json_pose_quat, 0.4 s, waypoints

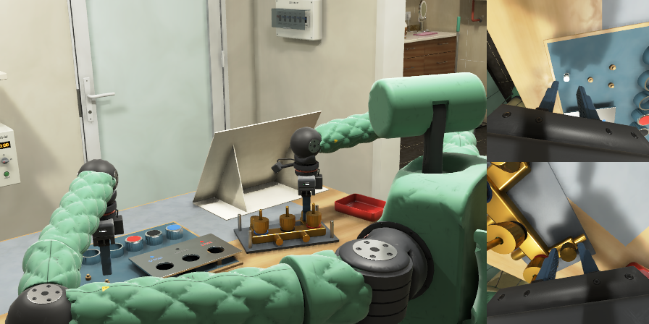R 518 -322 50, 0 0 -100, 50 -87 0, 38. L 709 270 87, 0 0 -100, 74 -68 0, 35. Camera -335 1214 737, 55 -79 -29, -83 -56 -3
{"right": {"position": [0.518, -0.322, 0.050], "rotation": [0.002, -0.966, -0.258, 0.001], "gripper": 0.038}, "left": {"position": [0.709, 0.270, 0.087], "rotation": [0.000, 0.915, 0.402, 0.000], "gripper": 0.035}}

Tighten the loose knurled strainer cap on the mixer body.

{"right": {"position": [0.518, -0.322, 0.051], "rotation": [0.001, -0.785, -0.619, 0.000]}, "left": {"position": [0.709, 0.270, 0.088]}}
